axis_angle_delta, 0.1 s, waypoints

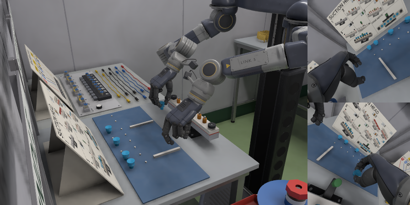R 495 -40 127, 1 0 -100, 100 0 1, 15, tips 15 31 124, 23 61 125, 7 61 125, -10 43 56, -22 42 51. L 560 194 119, -1 -1 -100, -100 1 1, 38, tips 15 -20 124, 23 -73 125, 6 -73 125, -10 -40 66, -21 -39 60. Base. Camera 946 848 625, -38 -81 -45, -90 44 -3

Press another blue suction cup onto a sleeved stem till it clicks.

right position: -5.7 1.3 1.4; rotation: -0.14 0.66 -0.74 1.1; gripper: 0.0; thumb: 0.1 1.0 -0.3; index: -0.1 -0.5 -0.2; middle: 0.0 -0.5 -0.2; ring: 0.0 -0.1 0.1; little: 0.1 0.0 0.0
left position: 5.1 -1.5 -1.5; rotation: 0.27 -0.83 -0.49 0.3; gripper: 3.8; thumb: 0.0 0.0 0.0; index: 0.1 0.0 0.0; middle: 0.0 0.0 0.0; ring: 0.0 0.0 -0.1; little: 0.0 0.0 -0.1
base: 0.0 0.0 0.0
